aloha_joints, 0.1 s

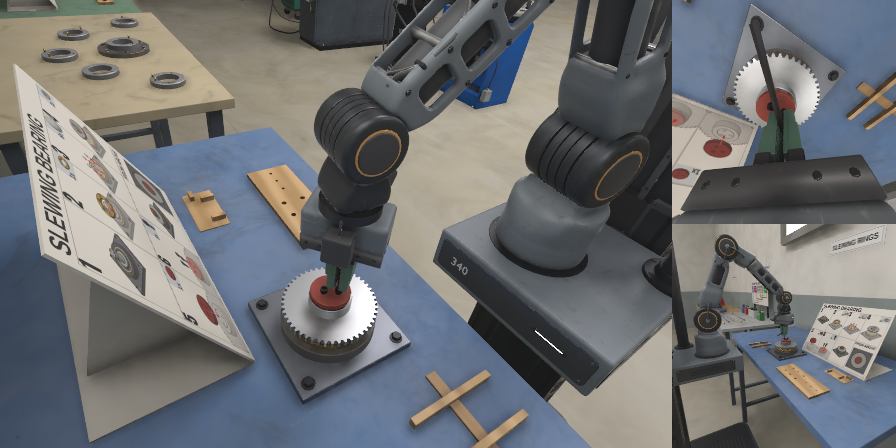R joints 9 13 121 -1 45 133, 427 -57 117, 0 -1 -100, -63 78 0, 5. Torso joints 505. Base. Camera 652 214 482, -47 -61 -63, -83 55 8
[0.151, 0.229, 2.120, -0.010, 0.792, 2.322, 0.05, 0.505, 0.000, 0.000, 0.000]

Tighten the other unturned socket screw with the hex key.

[0.151, 0.228, 2.122, -0.009, 0.789, 1.963, 0.00, 0.505, 0.000, 0.000, 0.000]
